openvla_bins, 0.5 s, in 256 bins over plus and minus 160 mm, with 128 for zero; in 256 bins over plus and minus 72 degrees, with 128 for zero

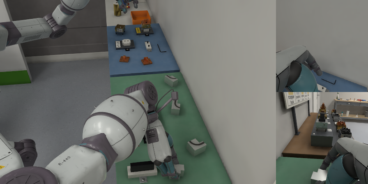R 117 239 787, 46 73 50, -11 61 -79, 14, tips 21 34 153, 24 82 154, 9 54 87. L -39 -420 1234, 38 87 31, -67 49 -56, 34, tips 21 -21 153, 21 -95 154, 8 -55 93. Camera 718, 0 -78 -63

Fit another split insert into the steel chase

118 75 120 125 102 117 1 128 128 128 127 127 128 128 128 124 128 128 128 128 128 128 73 128 128 128 128 128 128 128 128 128
